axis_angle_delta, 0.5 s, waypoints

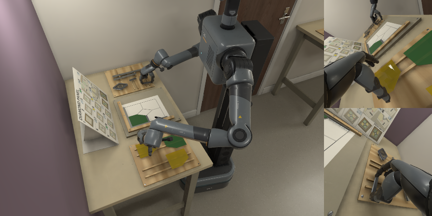R 420 -276 21, 1 0 -100, 99 -10 1, 31, tips 16 12 123, 26 75 125, 6 43 70, -13 40 62. L 495 259 49, 11 0 -99, -21 98 -2, 96, tips 17 9 123, 29 -103 124, 6 -104 124, -13 -40 66. Base. Camera 539 942 1061, -12 -67 -73, -98 18 0

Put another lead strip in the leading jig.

right position: 0.2 0.6 1.4; gripper: 1.6; thumb: 0.1 0.7 -0.1; index: 0.0 -0.7 -0.1; middle: 0.0 0.0 -0.4; ring: 0.0 0.1 -0.3
left position: 0.0 0.0 0.0; thumb: 0.0 0.0 0.0; index: 0.0 0.0 0.0; middle: 0.0 0.0 0.0; ring: 0.0 0.0 -0.1
base: 0.0 0.0 0.0
